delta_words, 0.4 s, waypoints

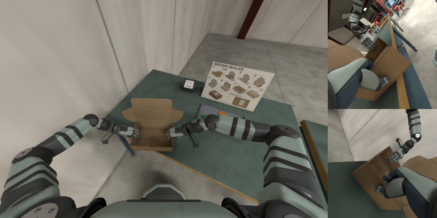R 55 635 296, -8 99 14, -99 -9 4, 5, tips 12 35 103, 17 52 105, 4 53 105, -11 54 102. L -198 664 314, 26 97 4, -97 26 2, 3, tips 12 -35 102, 16 -50 105, 3 -51 105, -11 -53 101. Base. Head 0 50. Camera 1557, 0 77 64, 100 0 0

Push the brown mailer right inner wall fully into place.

R left 2 near 1 tipaway 0 close 5t502517493i500488496m500495498r501498500 L left 2 down 4 near 3 tipaway 0 close 3t505469481i501522490m501512495r500503499 B508478532 E499500
